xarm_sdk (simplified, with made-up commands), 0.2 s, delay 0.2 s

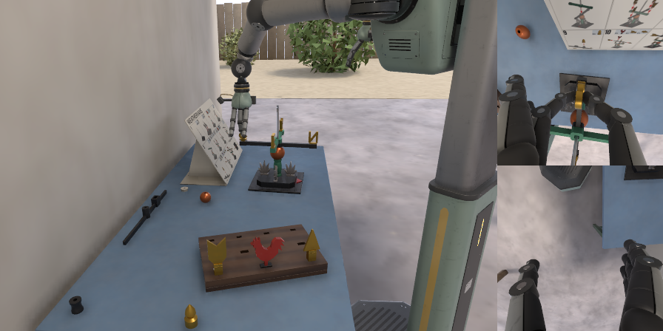R 460 -372 433, 0 0 -100, 76 65 0, 126, tips 0 -75 145, 23 74 147, 0 74 147, -23 74 147. L 642 157 211, -7 7 -99, 60 -79 -10, 4, tips 0 11 145, 23 -89 140, 0 -11 146, -23 -83 144. Base. Camera -440 1050 609, 71 -60 -36, -65 -76 -2
right.set_servo_cartesian([459.6, -372.4, 433.3, -179.9, 0.0, 130.2])
right.set_gripper_position(850)
right.move_thumb(0.0, -75.3, 145.1)
right.move_index(23.0, 73.7, 146.7)
right.move_middle(0.0, 73.7, 146.7)
right.move_ring(-23.0, 73.7, 146.7)
left.set_servo_cartesian([642.4, 157.4, 211.2, -174.2, 0.9, 37.4])
left.set_gripper_position(25)
left.move_thumb(0.0, 10.9, 144.5)
left.move_index(23.0, -88.6, 140.3)
left.move_middle(0.0, -10.6, 146.4)
left.move_ring(-23.0, -83.2, 143.6)
base.move(0.0, 0.0, 0.0)

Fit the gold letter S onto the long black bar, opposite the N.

right.set_servo_cartesian([459.6, -372.2, 433.3, -179.9, 0.1, 130.2])
left.set_servo_cartesian([641.8, 157.6, 204.5, -174.3, 0.8, 37.4])
left.set_gripper_position(0)
left.move_thumb(0.0, -5.5, 136.9)
left.move_index(23.0, -88.8, 140.4)
left.move_middle(0.0, 14.4, 132.9)
left.move_ring(-23.0, -88.4, 139.7)
base.move(0.1, -0.1, 0.0)
